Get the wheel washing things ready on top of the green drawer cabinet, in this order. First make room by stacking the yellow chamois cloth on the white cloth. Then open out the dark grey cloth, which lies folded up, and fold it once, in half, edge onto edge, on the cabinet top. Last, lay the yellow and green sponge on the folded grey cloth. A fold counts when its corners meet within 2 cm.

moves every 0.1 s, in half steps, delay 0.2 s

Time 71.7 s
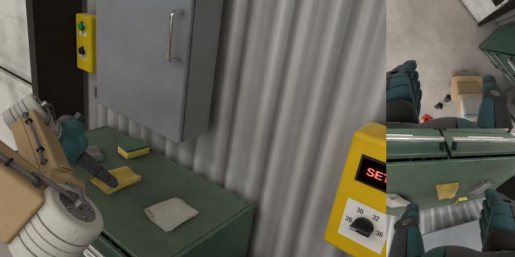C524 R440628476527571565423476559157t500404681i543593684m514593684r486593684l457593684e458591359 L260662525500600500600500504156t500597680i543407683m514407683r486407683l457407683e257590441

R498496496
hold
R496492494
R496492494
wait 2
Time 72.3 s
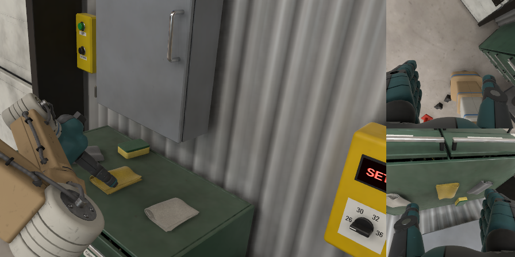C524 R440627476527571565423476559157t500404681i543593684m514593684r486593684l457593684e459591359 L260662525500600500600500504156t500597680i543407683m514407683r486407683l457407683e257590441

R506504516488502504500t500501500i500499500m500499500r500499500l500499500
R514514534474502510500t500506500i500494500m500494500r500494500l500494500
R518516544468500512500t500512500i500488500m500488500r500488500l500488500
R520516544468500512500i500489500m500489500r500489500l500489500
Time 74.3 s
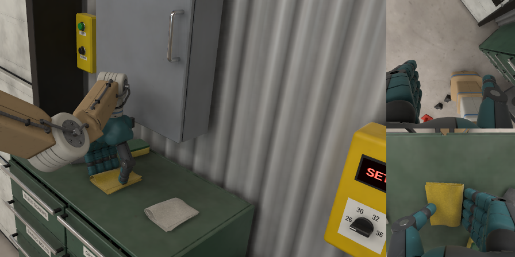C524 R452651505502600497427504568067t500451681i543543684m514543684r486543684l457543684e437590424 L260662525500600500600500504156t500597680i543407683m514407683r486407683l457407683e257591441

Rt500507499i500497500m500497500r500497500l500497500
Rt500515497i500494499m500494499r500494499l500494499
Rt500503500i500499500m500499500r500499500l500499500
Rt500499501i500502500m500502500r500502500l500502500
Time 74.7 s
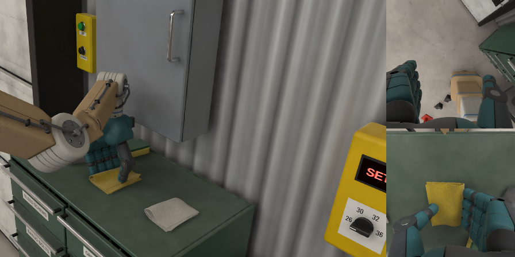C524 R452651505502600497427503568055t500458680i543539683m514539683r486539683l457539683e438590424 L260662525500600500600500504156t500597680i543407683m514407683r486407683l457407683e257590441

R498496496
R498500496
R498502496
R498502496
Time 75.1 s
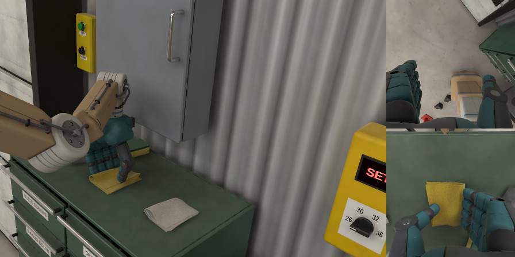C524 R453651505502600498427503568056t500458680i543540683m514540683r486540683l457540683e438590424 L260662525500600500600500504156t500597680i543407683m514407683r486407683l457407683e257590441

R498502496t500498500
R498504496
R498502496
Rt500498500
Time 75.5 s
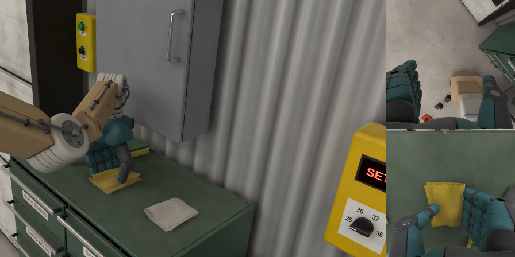C524 R452652505503600497427504568057t500458680i543540683m514540683r486540683l457540683e437591424 L260662525500600500600500504156t500597680i543407683m514407683r486407683l457407683e257590441

Rt500497500
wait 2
Rt500504500i500496500m500496500r500496500l500496500
Rt500510500i500491500m500491500r500491500l500491500
Rt500504500i500499500m500499500r500499500l500499500
Rt500512497i500496499m500496499r500496499l500496499
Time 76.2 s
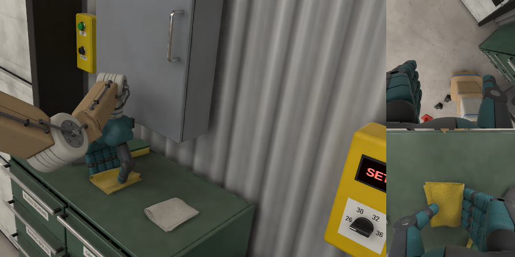C524 R452652506503600497427504568056t500457680i543539683m514539683r486539683l457539683e437591425 L260662525500600500600500504156t500597680i543407683m514407683r486407683l457407683e257590441

Rt500520495i500493499m500493499r500493499l500493499
Rt500522494i500491498m500491498r500491498l500491498
R496502496i500492499m500492499r500492499l500492499
Rt500514497i500492499m500492499r500492499l500492499
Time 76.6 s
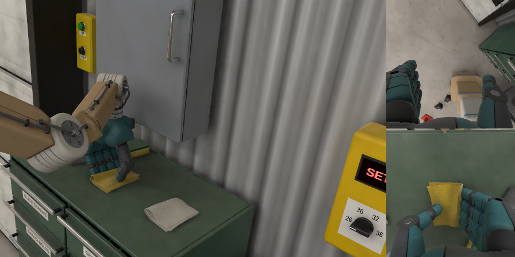C524 R453652506503600497427504568038t500469678i543532683m514532683r486532683l457532683e437591424 L260662525500600500600500504156t500597680i543407683m514407683r486407683l457407683e257590441

Rt500510498i500492499m500492499r500492499l500492499
R500502494t500508499i500492499m500492499r500492499l500492499
Rt500507499i500493499m500493499r500493499l500493499
Rt500506499i500494499m500494499r500494499l500494499
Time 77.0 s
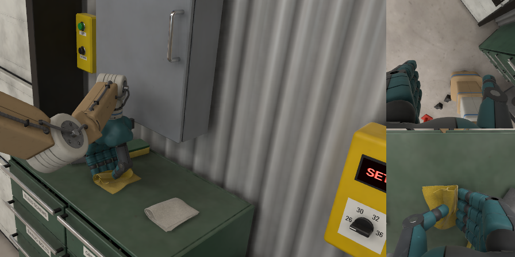C524 R452652506502600498427503568016t500483674i543524682m514524682r486524682l457524682e437591424 L260662525500600500600500504156t500597680i543407683m514407683r486407683l457407683e257590441

Rt500506499i500494499m500494499r500494499l500494499
R500502494t500506499
Ri500495500m500495500r500495500l500495500
hold
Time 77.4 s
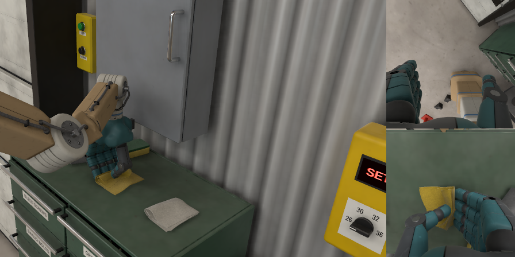C524 R452652506502600498427503568005t500488674i543518681m514518681r486518681l457518681e437591424 L260662525500600500600500504156t500597680i543407683m514407683r486407683l457407683e257590441

Rt500506499i500495500m500495500r500495500l500495500
R500504494t500507498i500495499m500495499r500495499l500495499
Rt500508498i500494499m500494499r500494499l500494499
hold
R500504494t500509497i500494498m500494498r500494498l500494498
Ri500493498m500493498r500493498l500493498
R500502494
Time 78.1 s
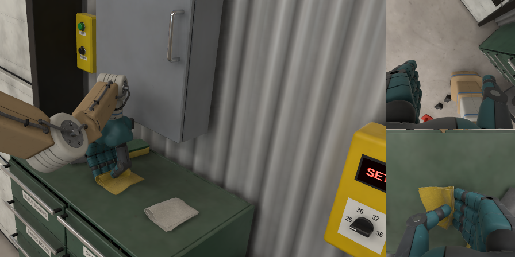C524 R452652506502600498427503568003t500488675i543517682m514517682r486517682l457517682e437591424 L260662525500600500600500504156t500597680i543407683m514407683r486407683l457407683e257590441

hold
Rt500510496
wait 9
R504474488502500500500
R512452480504500500500
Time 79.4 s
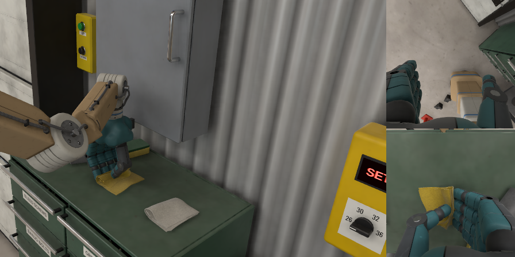C524 R452652506502600498427503568003t500488676i543516682m514516682r486516682l457516682e437591424 L260662525500600500600500504156t500597680i543407683m514407683r486407683l457407683e257590441

R516438476506502500500
R516436476504502500500i500494498m500494498r500494498l500494498
R520434474504500498500
R526436472506500496500t500510496
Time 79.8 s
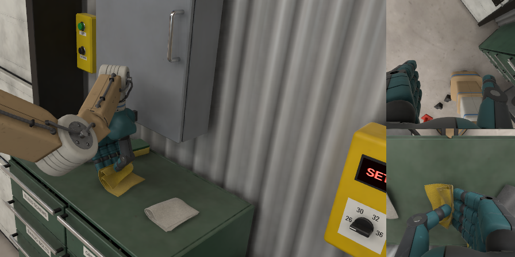C524 R456641502503600501427501569001t500488676i543515682m514515682r486515682l457515682e445588419 L261662525500600500600500504156t500597680i543407683m514407683r486407683l457407683e257590441

R536438462508500494500
R544442454508500494500
R552450446508500494500
R556460442506500494500
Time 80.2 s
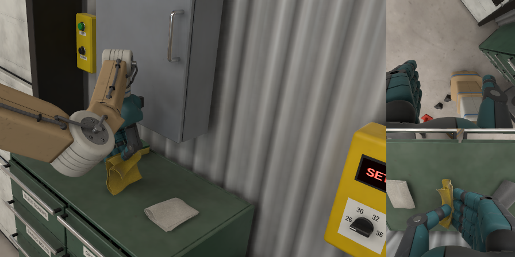C524 R462630496507600506427501568001t500488676i543515682m514515682r486515682l457515682e453584412 L260662525500600500600500504156t500597680i543407683m514407683r486407683l457407683e257590441

R562474438
R566486436
R572492432
R574494430
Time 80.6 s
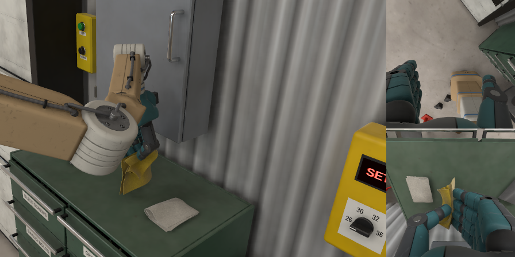C524 R475623484510599510427501568001t500488676i543515682m514515682r486515682l457515682e466572397 L260662525500600500600500504156t500597680i543407683m514407683r486407683l457407683e257590441

R576494430
R576494430
R576492428
R570492430
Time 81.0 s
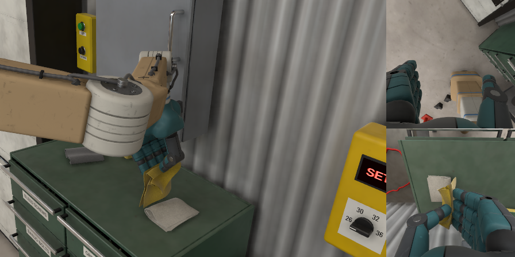C524 R492623470510599510427501568001t500488676i543515682m514515682r486515682l457515682e474555382 L260662525500600500600500504156t500597680i543407683m514407683r486407683l457407683e257590441

R542492454l500494498
R512492480
Ri500494498m500494498r500494498
hold
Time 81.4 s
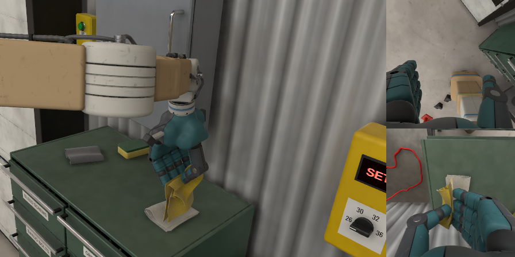C524 R504623459509599510427500568001t500488676i543515682m514515682r486515682l457515682e476538374 L260662524500600500600500504156t500597680i543407683m514407683r486407683l457407683e257590441

hold
Rt500511496
Rm500493498r500493498
Ri500493498l500493498
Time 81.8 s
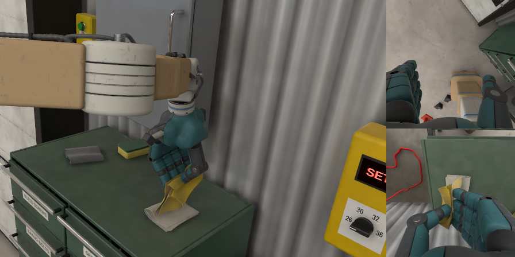C524 R504623460510599509427501568001t500488676i543515682m514515682r486515682l457515682e476538374 L260662525500600500600500504156t500597680i543407683m514407683r486407683l457407683e257590441

hold
hold
Rt500512495
Ri500493497m500493497r500493497l500493497
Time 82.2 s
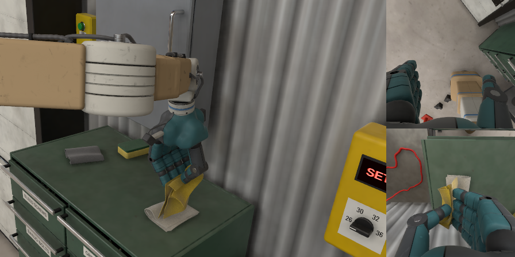C524 R504623460510599509427501568001t500488676i543515683m514515683r486515683l457515683e476538374 L260662525500600500600500504156t500597680i543407683m514407683r486407683l457407683e257590441

hold
hold
hold
hold
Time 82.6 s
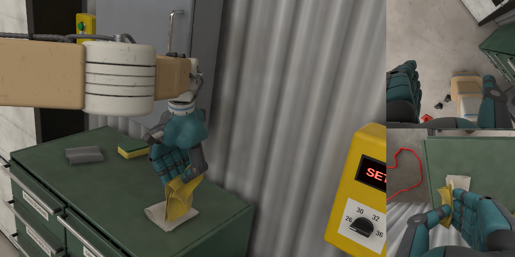C524 R504623460510599509427501568001t500488676i543515683m514515683r486515683l457515683e476538374 L260662525500600500600500504156t500597680i543407683m514407683r486407683l457407683e257590441

hold
hold
hold
hold
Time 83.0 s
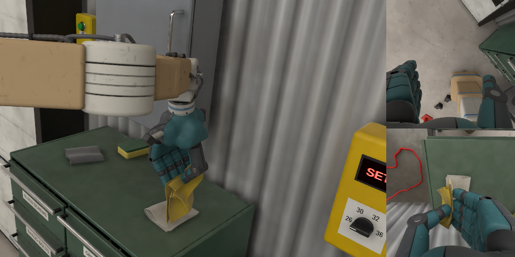C524 R504623460510599509427501568001t500488676i543515683m514515683r486515683l457515683e476538374 L260662525500600500600500504156t500597680i543407683m514407683r486407683l457407683e257590441

hold
hold
hold
hold
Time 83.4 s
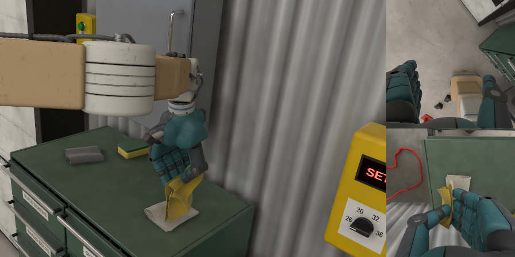C524 R504623460510599509427501568001t500488676i543515683m514515683r486515683l457515683e476538374 L260662525500600500600500504156t500597680i543407683m514407683r486407683l457407683e257590441

hold
hold
hold
hold
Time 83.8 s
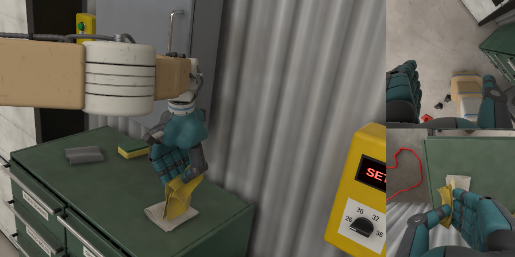C524 R504623460510599509427501568001t500488676i543515683m514515683r486515683l457515683e476538374 L260662525500600500600500504156t500597680i543407683m514407683r486407683l457407683e257590441

hold
hold
hold
hold
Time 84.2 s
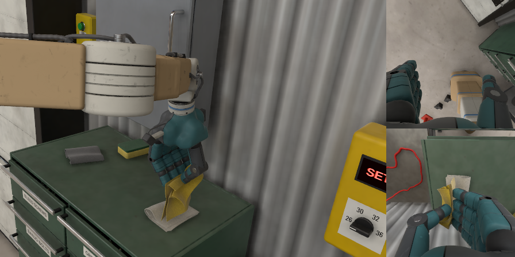C524 R504623460510599509427501568001t500488676i543515683m514515683r486515683l457515683e476538374 L260662525500600500600500504156t500597680i543407683m514407683r486407683l457407683e257590441

hold
hold
hold
hold
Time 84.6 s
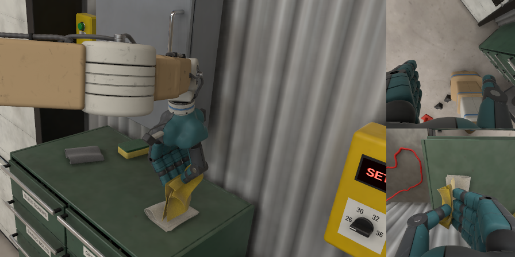C524 R504623460510599509427501568001t500488676i543515683m514515683r486515683l457515683e476538374 L260662525500600500600500504156t500597680i543407683m514407683r486407683l457407683e257590441

hold
R498496494
R500506502496500506500
R498520510490500512500
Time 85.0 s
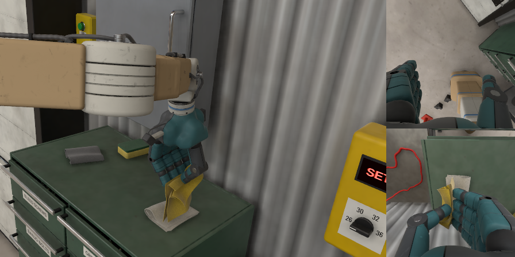C524 R504623460510599509427501568001t500488676i543515683m514515683r486515683l457515683e476538374 L260662525500600500600500504156t500597680i543407683m514407683r486407683l457407683e257590441

R486532516488500512500
R476536520490500508500
R470532520494500504500
R470530518
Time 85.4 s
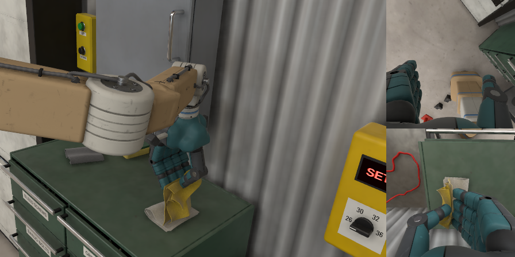C524 R503628463502600503427500568001t500488676i543515683m514515683r486515683l457515683e474554380 L261662525500600500600500504156t500597680i543407683m514407683r486407683l457407683e257590441

R470530518498500500500
R472532518
R474532518
R480530516
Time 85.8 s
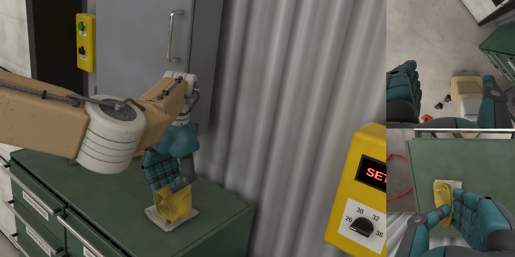C524 R497636468500600500427500568001t500488676i543515683m514515683r486515683l457515683e470565387 L260662524500600500600500504156t500597680i543407683m514407683r486407683l457407683e257590441

R494524504
R506518490
R506508488
hold
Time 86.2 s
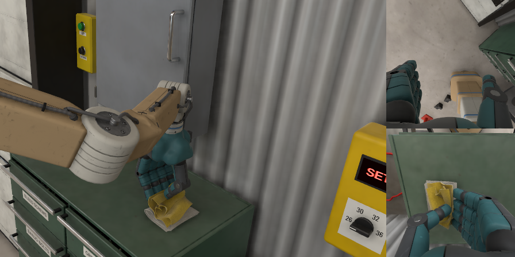C524 R495643470500600500427501568001t500488676i543515683m514515683r486515683l457515683e467572391 L260662525500600500600500504156t500597680i543407683m514407683r486407683l457407683e257590441

R498494496
hold
R498496496
hold
R500496494t500510497i500494498m500494498r500494498l500494498
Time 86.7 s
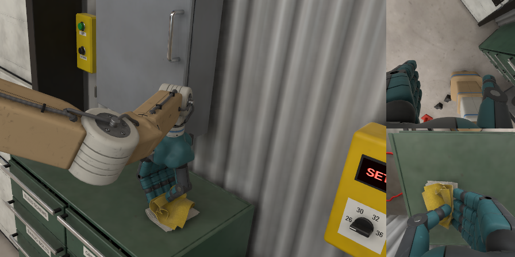C524 R495644470500600500427500568001t500488676i543515683m514515683r486515683l457515683e467573391 L260662525500600500600500504156t500597680i543407683m514407683r486407683l457407683e257590441

R504494490t500502500i500497499m500497499r500497499l500497499
R506494488t500490503i500505500m500505500r500505500l500505500
R506494488t500484504i500510501m500509501r500509501l500510501
R506494488t500486504i500507501m500507501r500507501l500507501
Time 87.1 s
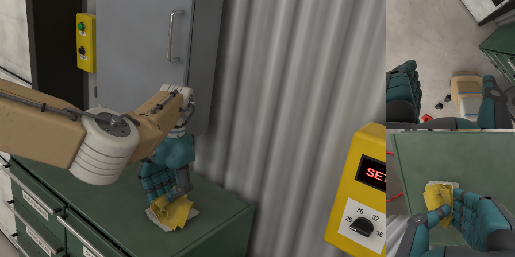C524 R497644469500600500427500568003t500487677i543515683m514515683r486515683l457515683e467572390 L260662525500600500600500504156t500597680i543407683m514407683r486407683l457407683e257590441

R506494486t500485502i500509500m500510500r500510500l500509500
R506492486t500494501i500503500m500503500r500503500l500503500
R506488486t500491500i500507500m500508500r500508500l500507500
R504478486t500497500i500503500m500503500r500503500l500503500
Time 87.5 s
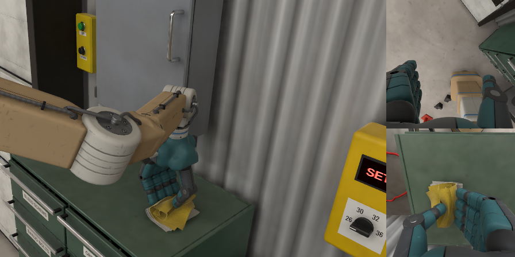C524 R498644467500600500427500568026t500473681i543524684m514524684r486524684l457524684e468571389 L260662525500600500600500504156t500597680i543407683m514407683r486407683l457407683e257590441

R500466486t500492500i500508500m500508500r500508500l500508500
R494452488502504498500t500496500i500503500m500503500r500503500l500503500
R480446492504512498500t500492500i500508500m500508500r500508500l500508500
R468440496508520496500t500491500i500508500m500508500r500508500l500508500
